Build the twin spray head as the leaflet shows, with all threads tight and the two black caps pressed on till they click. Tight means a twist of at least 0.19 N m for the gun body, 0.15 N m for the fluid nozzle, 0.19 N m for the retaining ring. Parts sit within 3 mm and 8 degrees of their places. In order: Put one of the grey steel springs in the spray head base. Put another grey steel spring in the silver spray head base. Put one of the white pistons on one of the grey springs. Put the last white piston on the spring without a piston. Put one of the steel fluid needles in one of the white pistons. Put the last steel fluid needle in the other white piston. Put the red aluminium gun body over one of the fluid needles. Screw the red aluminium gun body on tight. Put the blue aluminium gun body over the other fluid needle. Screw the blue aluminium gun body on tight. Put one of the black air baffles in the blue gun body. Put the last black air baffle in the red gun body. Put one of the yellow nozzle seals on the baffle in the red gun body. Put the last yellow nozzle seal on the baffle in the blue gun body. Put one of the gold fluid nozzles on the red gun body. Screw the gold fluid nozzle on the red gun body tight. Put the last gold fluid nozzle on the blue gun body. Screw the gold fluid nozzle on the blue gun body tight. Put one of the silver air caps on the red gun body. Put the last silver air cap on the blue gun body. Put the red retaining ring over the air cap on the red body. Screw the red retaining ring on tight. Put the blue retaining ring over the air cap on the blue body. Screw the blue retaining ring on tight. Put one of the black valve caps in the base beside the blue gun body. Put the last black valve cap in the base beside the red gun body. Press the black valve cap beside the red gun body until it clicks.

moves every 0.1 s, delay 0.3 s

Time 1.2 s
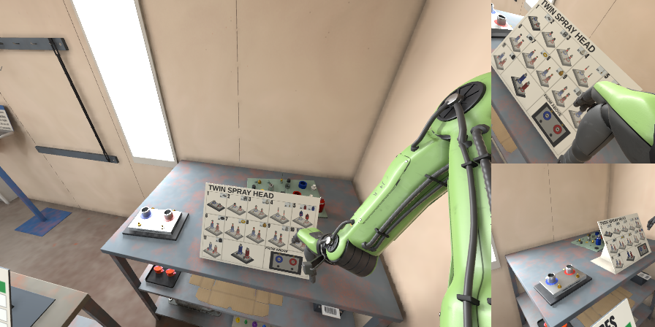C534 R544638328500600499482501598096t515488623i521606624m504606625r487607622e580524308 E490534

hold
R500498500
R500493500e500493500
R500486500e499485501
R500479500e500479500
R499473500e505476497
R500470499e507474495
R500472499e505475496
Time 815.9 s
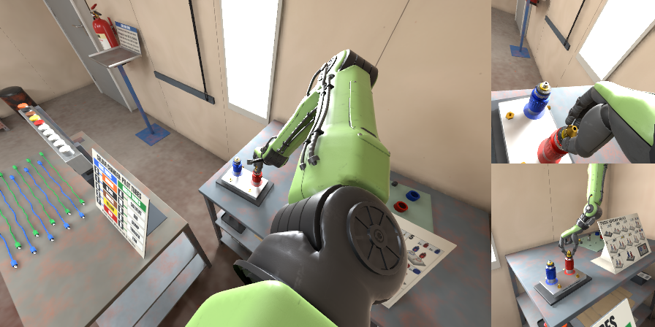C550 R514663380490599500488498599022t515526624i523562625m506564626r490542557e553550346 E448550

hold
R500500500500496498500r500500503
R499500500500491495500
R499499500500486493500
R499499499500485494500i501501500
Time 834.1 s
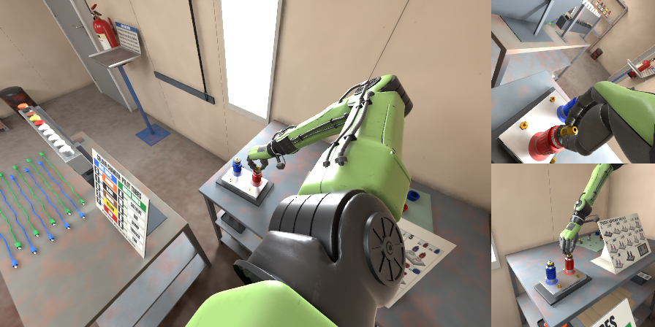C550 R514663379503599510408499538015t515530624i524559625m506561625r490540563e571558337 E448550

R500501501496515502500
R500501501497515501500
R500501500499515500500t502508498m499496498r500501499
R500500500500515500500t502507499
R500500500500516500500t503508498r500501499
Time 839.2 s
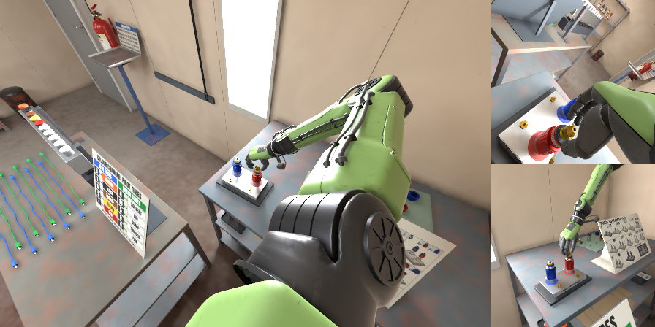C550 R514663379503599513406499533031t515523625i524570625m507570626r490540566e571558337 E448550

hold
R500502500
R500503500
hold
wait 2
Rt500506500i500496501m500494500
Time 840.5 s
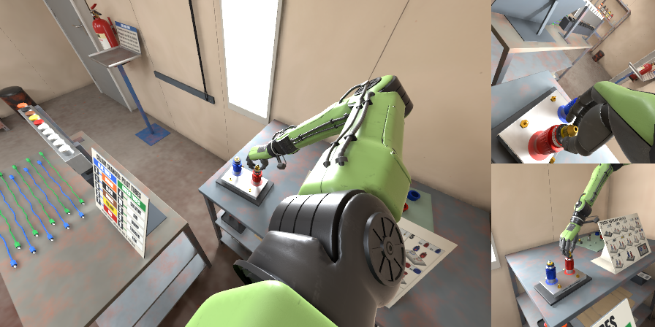C550 R514663379503599513406499533021t515529625i524566626m507564626r490540566e571558337 E448550

Rt501504499i499497499m500497499
Rt501511498i499497499m499496498r500500499
Rt501512497r500500497
hold
Ri499496498m500496498r500500497
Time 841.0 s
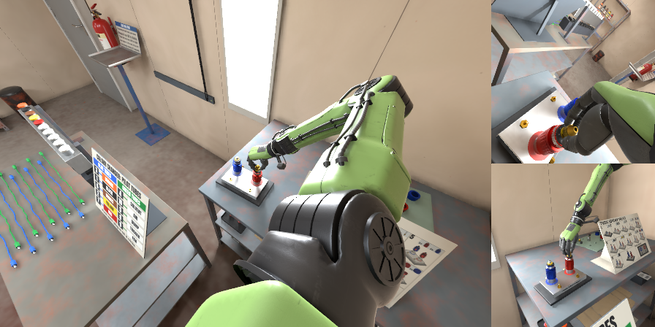C550 R514662379503599513406499533015t515528625i524558626m507560626r490540566e571558337 E448550

R499500500499502500500t501509498m500495498r500500497
R499499501497508501500
R500499501495513502500i499496499r500500497
R500500501494515503500
R500500501494515502500
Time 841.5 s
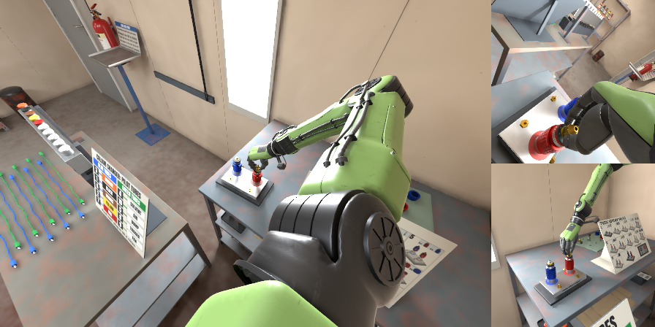C550 R514663379503599512406499534013t514531625i524559625m506559626r490541562e571558337 E448550

R500501501495516502500r500501498
R500501501496516502500
R500501501497515501500
R500500501498515500500t501511497r500501499
R500501500500515500500t501512496i499495498m500495498
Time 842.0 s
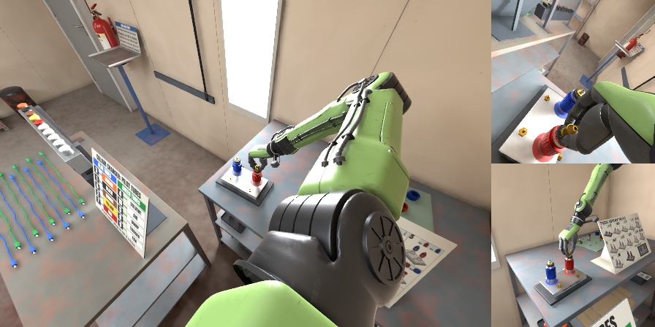C550 R514663380502600502418500557013t514531625i524559626m506559626r490541559e570557338 E448550

R500500500500516500500
R500500500499516500500t502512497r499501499
R500499500499515500500t502510498i499496499
R499500500500515500500t501509498m500496499
R499500500500515500500r500500501
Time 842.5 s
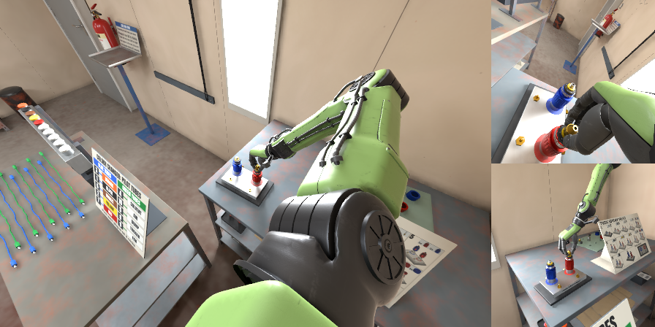C550 R514663380500600499437501577013t514531624i524558625m506559625r490542557e568556340 E448550

R500500499501515500500i500497499
R500500499501516501500t502511497i500496499m500495498
R500500500501516503500t502509498m500496498
R501501500500515505500t502510498i499496499m500495498
R501500499499515507500t502511497r500500499
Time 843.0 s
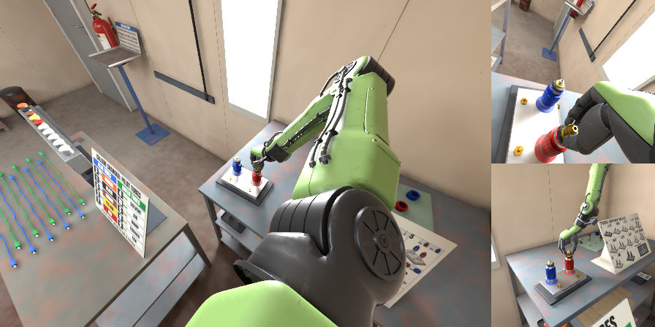C550 R514663380500600499460501592013t514531625i524559625m506559626r489543557e560551344 E448550

R501500499499513506500t503513497i499495499m499494498
Ri499495498
R500500500500502501500t501507499i499497499m500496499
Rt500501500i500499500m501499500
Rt500498500i500501500m501501500r500500501
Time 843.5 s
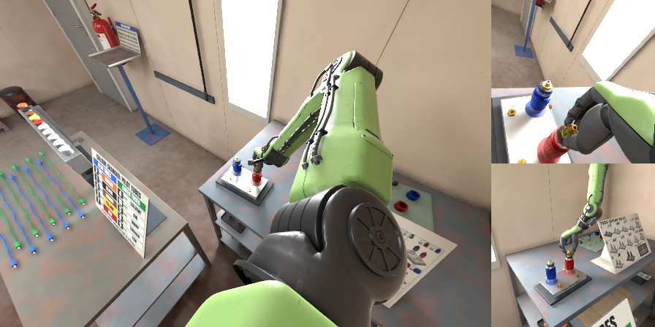C550 R514663380490600501486498599013t514531625i524559626m507560626r489543556e555550346 E448550

Rt500497500i500502500m500503500
Rt500497500i500504500m500504500
Rt500495500i500508500m500507500r500499501
Rt501494499i500510499m500508499r500498504
Rt501496499i499507499r501498506
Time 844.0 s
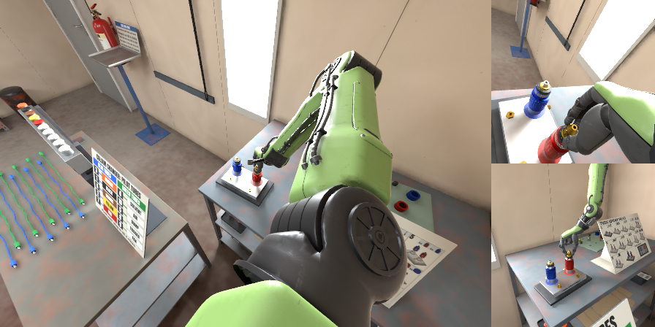C550 R514663380489599501488498599017t514529625i524560626m507562626r489543557e555550346 E448550

R500500500r501499506
Rr500499505
R499500500500498499500
R499500500500492495500
R498500500500487493500
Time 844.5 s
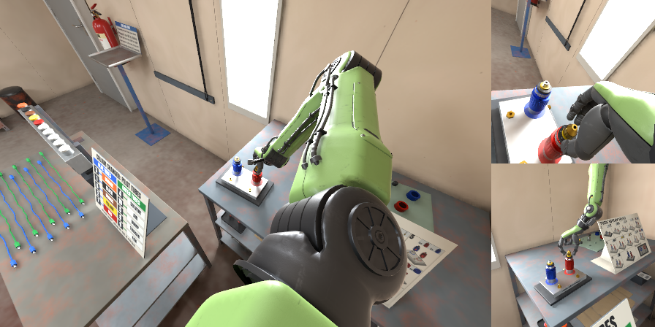C550 R514663380489599501488498599032t515523624i524570625m507570625r490541564e555550346 E448550

R498499500500485493500
R499499500499485495500
R500499500499485497500
R501499499499484499500
R500499499499484500500
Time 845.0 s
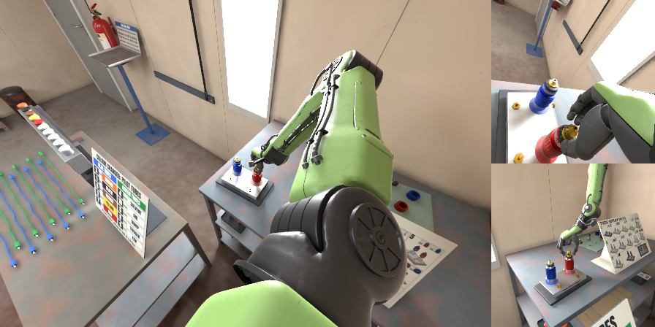C550 R514663380498600500470500595032t515523624i523571625m507571625r490540566e555550346 E448550

R500500499500485501500
R499500500501485500500
R499501499501485500500
R499500500500485500500
R500500500500485500500
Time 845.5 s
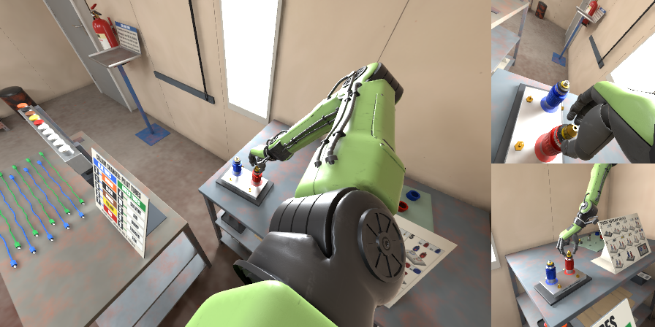C550 R514663380500600499445501584032t515523624i523571625m507571625r490540566e565554341 E448550

R500499500501484500500
R500499499502484500500
R500499499503485499500
R500499499504485498500
R499499499505485497500
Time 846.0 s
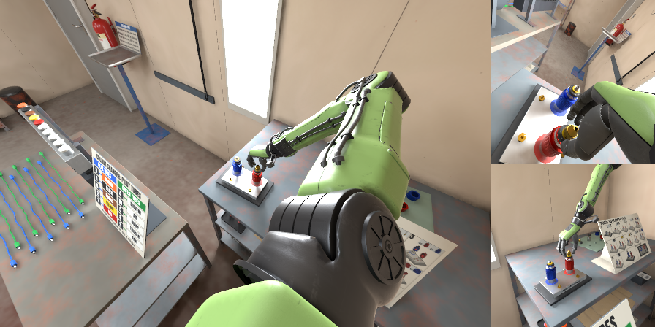C550 R514663380501600500424500565032t515523624i523571625m507571625r490540566e569557338 E448550

R499499498506485498500
R499499498506485498500
R501499499505487498500
hold
R500500500
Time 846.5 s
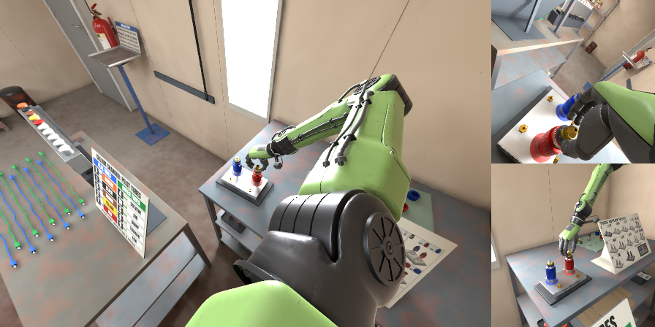C550 R514663379503600509409499542032t515523624i523571625m507571625r490540566e571558338 E448550

R499500499500500500500
hold
R500500500t500504500i500496500m499496500
hold
R500500500t500504500i500496500m500496500
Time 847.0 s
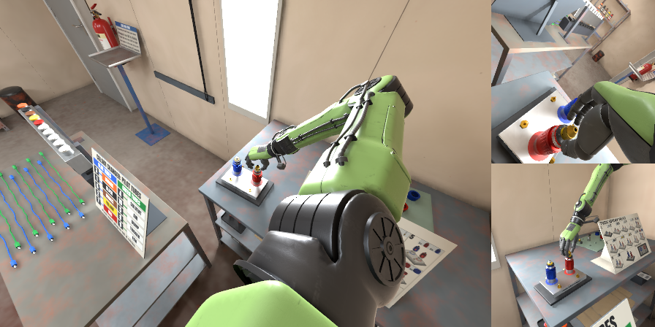C550 R514663379503599513406499533032t515523624i523571625m507571625r490540566e571558337 E448550

Rt500504500i500496500m500496500
Ri500496500m500496500
Rt500503500i500496500m500496500
Rt500499500i500496500m500496500
Ri500496500m500496500
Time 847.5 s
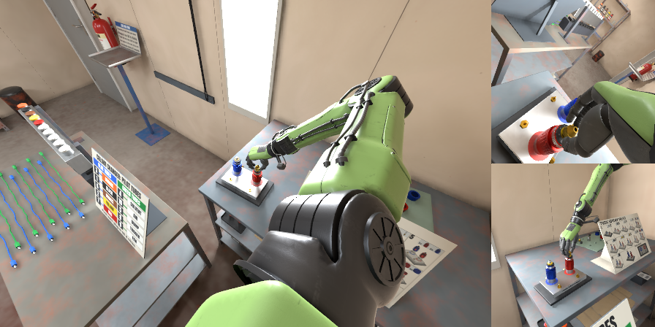C550 R514663379503599513406499533022t515528624i524565625m506565625r490540566e571558337 E448550

Ri500496500m500495500
Ri500496500m501500500
Ri500495500m500501500
Rt501505499i500499499m500498499
R500500500499502500500t501508499i499498499m499495499r500501498
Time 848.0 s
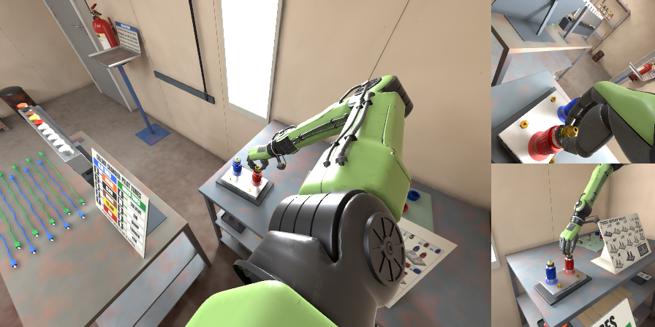C550 R514662379503599513406499533017t515527624i524559625m506559626r490540566e571558337 E448550

R500500501497508501500t501505499i499499499m500497499r500500497
R500500501495513502500t500504499i499498499m500497499
R501501501494515502500t500505499i500497499r500500497
R501501501494515502500t500506499r500500497
R501501501495516502500m500496498
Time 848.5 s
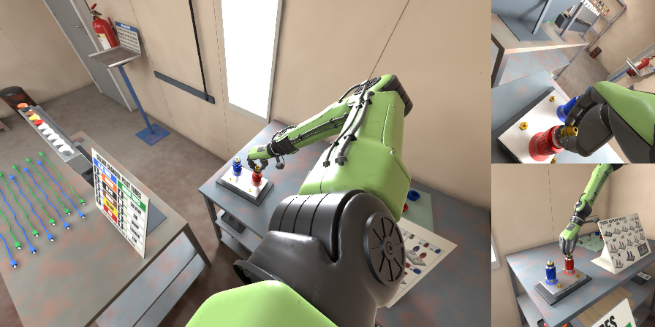C550 R514662379503599510408499540015t515529624i523558625m506559625r490540563e571558337 E448550

R500501501496516502500t501506499i499497499r500501497
R500501501497515501500t501507498i499497499m499495498
R500501500498515501500t501509498i499496499r500501498
R500501500500515500500r500501498
R501501500500516500500m500495498
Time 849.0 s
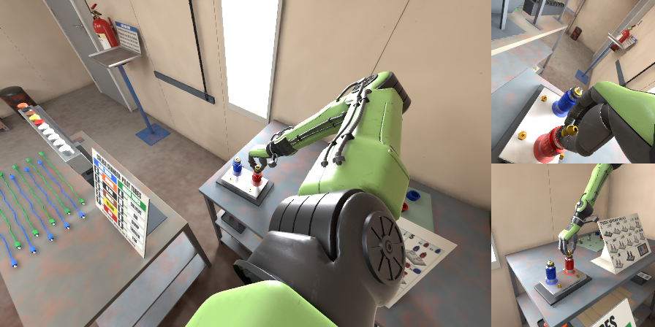C550 R514663380501600500423501564014t514529624i524558625m507560625r490541559e570557338 E448550

R501501500499516500500r500501498
R501500500499515500500
R501500500499515500500
R501501500500515500500
R500501500501516500500t501505499i499498499m500496499
